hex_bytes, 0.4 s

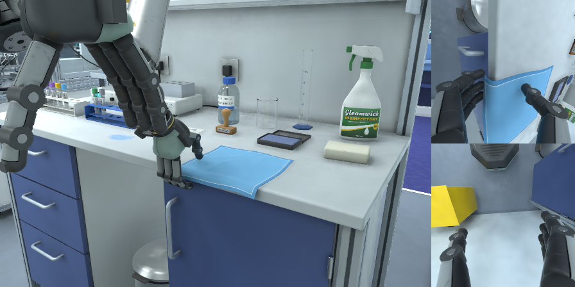R -123 96 332, 0 100 0, 57 0 82, 126, tips 0 -75 145, 23 74 147, 0 74 147, -23 74 147. L -64 318 788, 32 82 48, 47 -57 67, 65, tips 0 42 145, 23 -40 147, 0 -40 147, -23 -41 147. Camera 1176, 0 31 95, 100 0 0

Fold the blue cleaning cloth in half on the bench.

8008008008008008000008008008008008008008008008008008008008008237D48008008007BB800800800800800800800800800800800800
